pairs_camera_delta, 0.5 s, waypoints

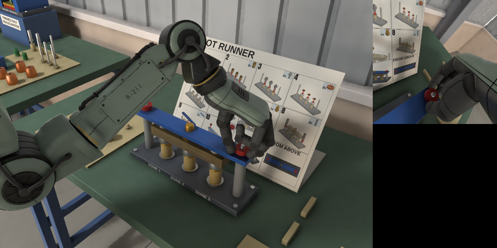R 119 49 713, 1 83 56, 98 10 -17, 24, tips 17 35 148, 31 79 150, 8 76 150, -13 50 72. Base. Camera 597, -1 -83 -56

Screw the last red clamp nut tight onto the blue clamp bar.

position x=+0 y=-3 z=+0 rotation rx=+0.0 ry=+0.1 rz=+0.1 grip=+36 thumb thumb_x=+2 thumb_y=-18 thumb_z=+0 index index_x=+0 index_y=+16 index_z=+0 middle middle_x=+0 middle_y=+20 middle_z=+0 ring ring_x=+0 ring_y=-1 ring_z=+8
